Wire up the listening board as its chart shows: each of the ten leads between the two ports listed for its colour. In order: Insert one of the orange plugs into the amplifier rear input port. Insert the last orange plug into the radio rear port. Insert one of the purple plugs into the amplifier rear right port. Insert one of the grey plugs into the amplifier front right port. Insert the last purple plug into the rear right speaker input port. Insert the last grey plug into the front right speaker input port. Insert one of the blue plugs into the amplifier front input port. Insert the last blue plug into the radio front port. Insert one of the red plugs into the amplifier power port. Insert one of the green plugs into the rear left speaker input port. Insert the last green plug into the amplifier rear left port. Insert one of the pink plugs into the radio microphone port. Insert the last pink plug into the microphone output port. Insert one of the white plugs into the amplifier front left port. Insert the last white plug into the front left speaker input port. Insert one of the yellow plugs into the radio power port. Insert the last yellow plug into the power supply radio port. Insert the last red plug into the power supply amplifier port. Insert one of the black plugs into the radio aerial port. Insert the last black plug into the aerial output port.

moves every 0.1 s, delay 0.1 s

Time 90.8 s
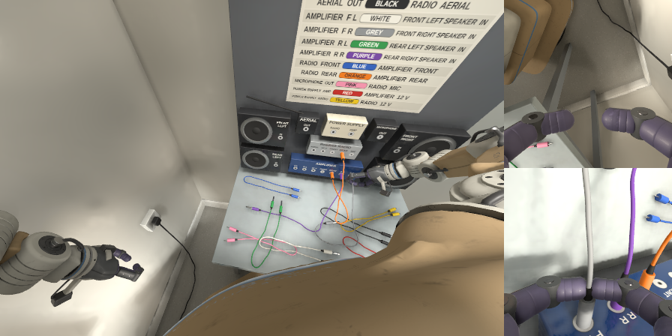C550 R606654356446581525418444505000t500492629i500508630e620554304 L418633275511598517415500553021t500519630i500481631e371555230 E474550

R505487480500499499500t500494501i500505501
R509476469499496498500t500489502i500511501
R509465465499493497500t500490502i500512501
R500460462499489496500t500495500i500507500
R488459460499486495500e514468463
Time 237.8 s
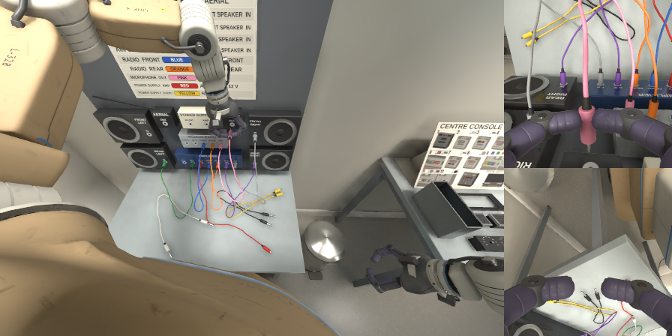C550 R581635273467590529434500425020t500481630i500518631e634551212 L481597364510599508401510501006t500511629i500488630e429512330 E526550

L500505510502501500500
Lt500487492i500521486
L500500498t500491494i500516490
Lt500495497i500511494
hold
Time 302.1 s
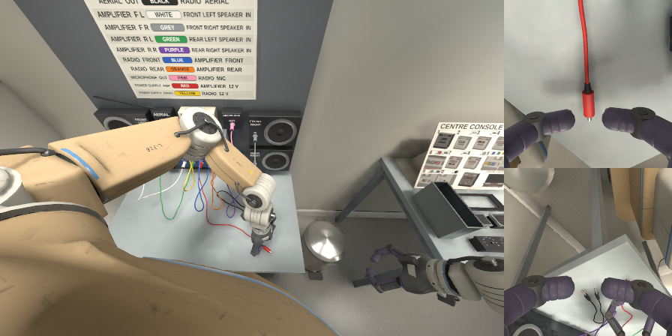C550 R581635274467590529434500425020t500481630i500518631e634551212 L511667296510599492562500579021t500519630i500482631e469561323 E526550

L503523497e501523488
L500517498t500498499i500501499e498519491
L498513499501499500500t500496498i500504498e500512493
L499508500t500499500i500501500e501507495
Lt500498500i500503500
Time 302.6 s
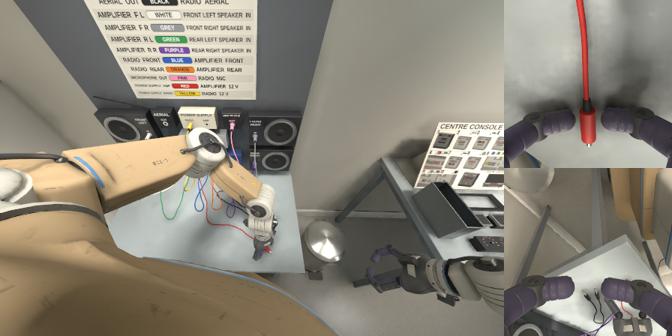C550 R581635274467590529434500425020t500481630i500518631e634551212 L512678295510599493561500580018t500517629i500483630e470571318 E526550

Lt500498500i500505499
Lt500494498i500511496
Lt500488494i500518490
Lt500487493i500519488
Lt500486494i500519489
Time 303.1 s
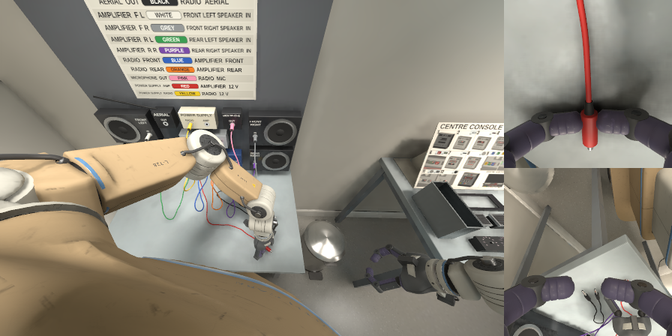C550 R581635274467590529434500425020t500481630i500518631e634551212 L513679296510599493560500580007t500513627i500490627e470571318 E526550

L498498498
L498493498
L498484499t500487492i500520487
L499474500t500490494i500516490
L499475500t500493496i500512493
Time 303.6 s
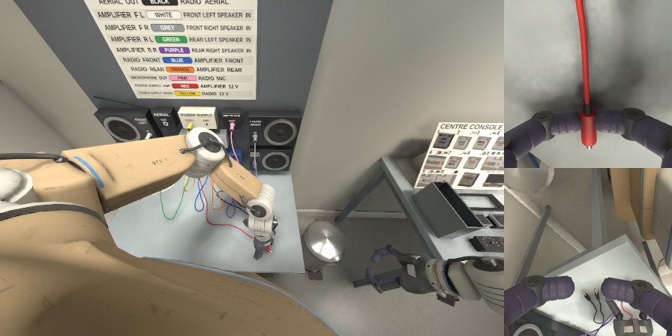C550 R581635274467590529434500425020t500481630i500518631e634551212 L512676295510599493560500580006t500512628i500489628e469569319 E526550

Lt500492495i500514492
L499497500t500492495i500513492
Lt500495497i500508496
hold
L496492500500497500500
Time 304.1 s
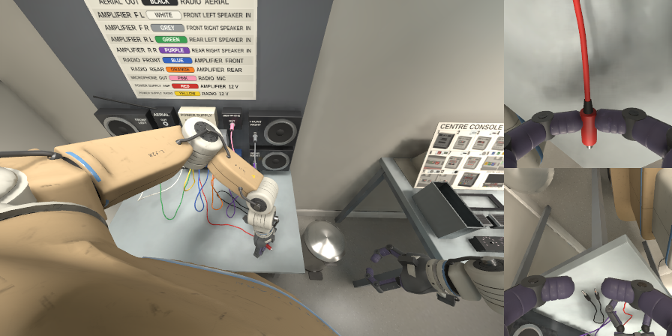C550 R581635274467590529434500425020t500481630i500518631e634551212 L512670295510599493560500580007t500512629i500489629e469566321 E526550

L491482501500492501500
L485470503501484502500
L478457506501476503500t500494496i500510495
L474450508501470504500t500492495i500512493e485470516
L474450510501467505500t500490494i500514491e488467514
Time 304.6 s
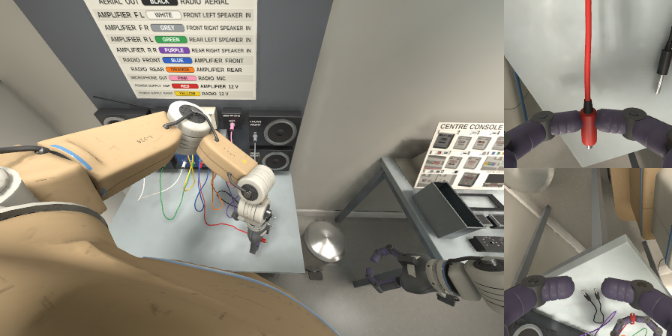C550 R581635274467590529434500425020t500481630i500518631e634551212 L505654298508600497535500594007t500513629i500489629e463559327 E526550

L473450513500465506500t500489493i500516490e487464512
L474453516499465506500t500488492i500518488e486457510
L474455519499465505500t500487491i500520487e481450509
L473455522499464503500e470451507
L473455526499464502500t500485491i500522486e463459503
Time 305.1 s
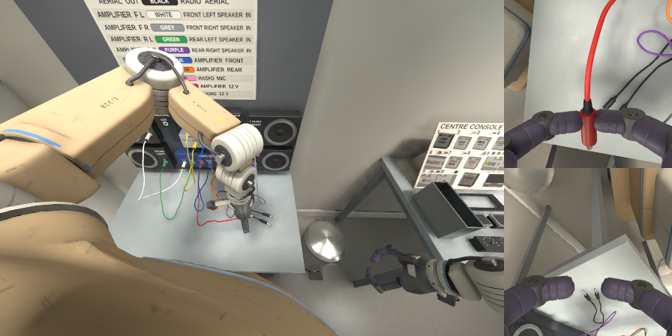C550 R581635274467590529434500425020t500481630i500518631e634551212 L491629307502600501470500595006t500512628i500489628e454537333 E526550

L474456530499464501500e460458498
L475460533499467501500e458463495
L474461536499468501500e458472492
L473464538500470501500e464474489
L472468538501472502500e472477488
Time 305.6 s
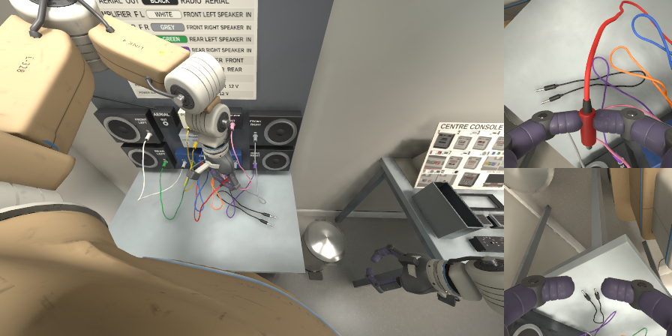C550 R581635273467590529434500425020t500481630i500518631e634551212 L478606325501600500419500558006t500511629i500489629e431516332 E526550

L472471540503474503500e482478488
L472476542505475505500e492481490
L474483546506477505500e500489495
L477491549506482505500
L481500550506487503500
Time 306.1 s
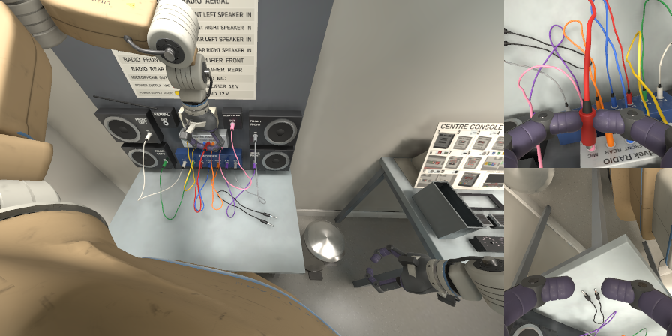C550 R581635274467590529434500425020t500481630i500518631e634551212 L463594349493600506401493515006t500511629i500489629e421506326 E526550

L487508546505492502500
L493511537504496501500
L496510527504499500500
L498506515
L499502505
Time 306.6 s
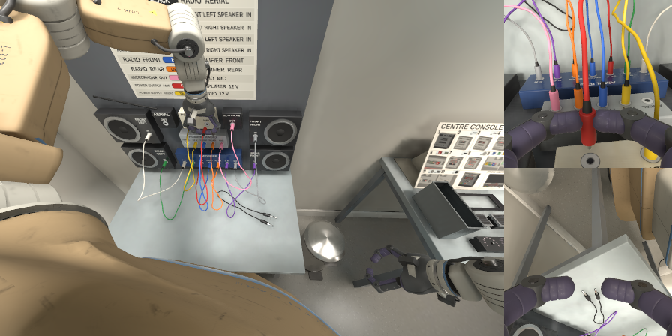C550 R581635273467590529434500425020t500481630i500518631e634551212 L458598370491599511400491503006t500511629i500489629e425510329 E526550

Lt500487492i500521487
Lt500491494i500516491
L500499499501500500500t500494497i500510495
hold
hold
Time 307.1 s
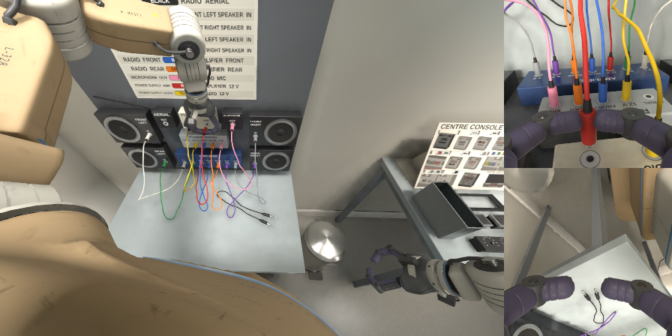C550 R581635273467590529434500425020t500481630i500518631e634551212 L458599371491599512401490503007t500512629i500489629e426511329 E526550

hold
hold
L500499498
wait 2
L499498503498500500500
L499498508497500500500
L499498509
